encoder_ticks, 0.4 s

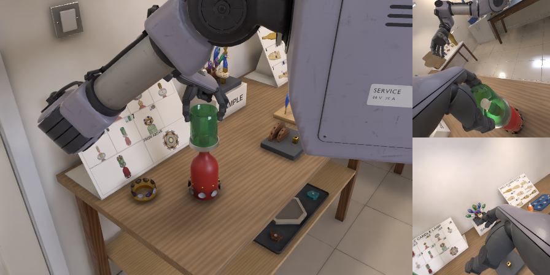R joints 27 -12 96 43 -83 20, 583 10 358, -21 84 -50, 97 24 1, 85, tips 15 -3 124, 25 97 125, 5 97 125, -15 97 122, -38 96 106. L joints -1 51 101 -96 79 115, 382 313 261, -1 0 -100, -32 95 0, 68, tips 15 -5 124, 24 -88 125, 5 -89 125, -12 -43 55, -28 -40 51. Torso joints 548. Base. Camera -459 170 742, 83 14 -54, 16 -99 -1
2357,1909,3135,2543,1103,2281,85,15,-3,124,25,97,125,5,97,125,-15,97,122,-38,96,106,2032,2625,3192,960,2945,3359,68,15,-5,124,24,-88,125,5,-89,125,-12,-43,55,-28,-40,51,548,0,0,2048

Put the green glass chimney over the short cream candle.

2358,1909,3135,2543,1103,2281,85,15,-3,124,25,98,125,5,97,125,-15,97,122,-39,96,107,2036,2635,3199,968,2947,3369,81,15,2,124,25,-95,125,5,-97,125,-12,-42,58,-28,-39,53,548,0,0,2048
